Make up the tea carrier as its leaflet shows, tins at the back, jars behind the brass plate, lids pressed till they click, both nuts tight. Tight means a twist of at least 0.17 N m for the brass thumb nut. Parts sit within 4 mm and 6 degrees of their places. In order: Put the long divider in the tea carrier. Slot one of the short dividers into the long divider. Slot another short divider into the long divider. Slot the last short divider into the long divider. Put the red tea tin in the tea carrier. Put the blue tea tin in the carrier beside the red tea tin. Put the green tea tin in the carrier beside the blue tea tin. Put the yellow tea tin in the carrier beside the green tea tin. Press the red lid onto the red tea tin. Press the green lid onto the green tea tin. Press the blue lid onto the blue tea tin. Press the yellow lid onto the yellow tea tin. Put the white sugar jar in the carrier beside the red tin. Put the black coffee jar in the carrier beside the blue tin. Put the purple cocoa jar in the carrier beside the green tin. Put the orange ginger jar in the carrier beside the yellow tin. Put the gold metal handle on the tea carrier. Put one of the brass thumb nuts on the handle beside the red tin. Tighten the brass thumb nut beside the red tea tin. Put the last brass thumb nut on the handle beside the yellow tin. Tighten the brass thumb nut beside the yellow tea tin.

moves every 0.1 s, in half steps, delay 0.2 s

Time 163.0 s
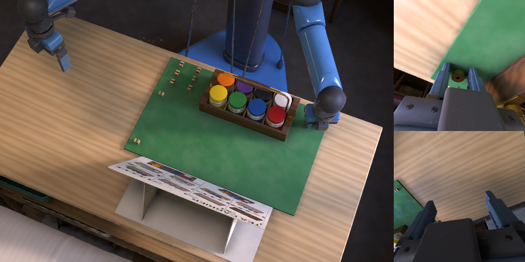C565 R396849471500600500424500564094e443808532 L589901445500599517400500500036e574825511

hold
hold
L500498500500500500493
L500498500500500500504
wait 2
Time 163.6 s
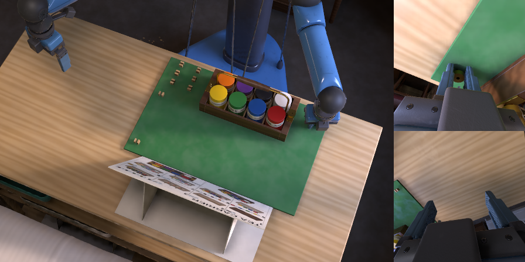C565 R396849471500600500424500564094e443808532 L589901444500599517400500500022e574825511

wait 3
L501480502498500499500
L501458502494500500500
L500434500489500499500
L499414502487500497500
L497402503486502495500
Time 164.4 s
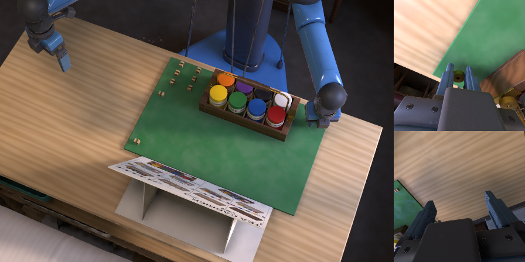C565 R396849471500600500424500564094e443808532 L589897444501599514400501500022e574825513

L495398504486504495500
L485400506485510498500
L472408512487520497500
L449424518489536497500
